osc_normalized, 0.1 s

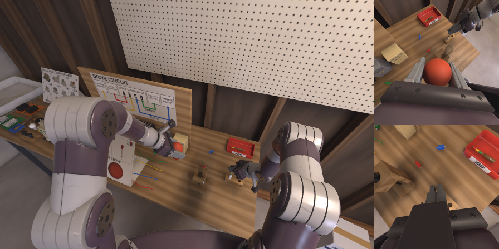R 473 -240 116, 52 35 -78, 55 -84 -1, 6. L 453 34 307, 22 -61 -76, -94 -33 0, 55. Base. Camera 25 -1 882, 72 0 -70, 0 -100 0

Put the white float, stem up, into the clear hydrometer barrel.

[0.000, 0.001, 0.049, 0.000, 0.000, 0.000, 0.88, 0.000, 0.000, 0.000, 0.000, 0.000, 0.000, 0.03, 0.000, 0.000, 0.000]
